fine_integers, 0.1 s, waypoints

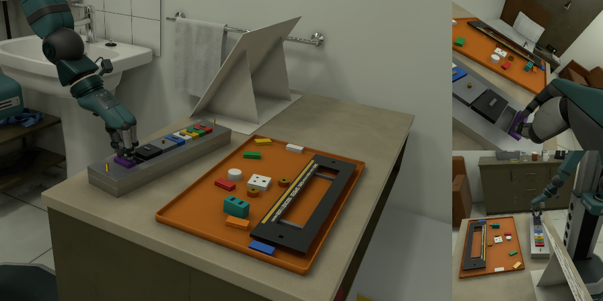R 93 -446 64, 14 -3 -99, -16 -99 1, 4, tips 16 33 124, 16 60 125, 6 44 74. Base. Camera -538 -1017 475, 80 43 -43, 50 -87 6
9334,-44612,6383,31031,-2567,2271,390,1567,3304,12403,1588,6021,12526,609,4367,7438,0,0,0

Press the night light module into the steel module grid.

9336,-44599,5588,31109,-2403,2098,289,1520,3061,12361,1585,6208,12493,609,4366,7187,-2,0,2
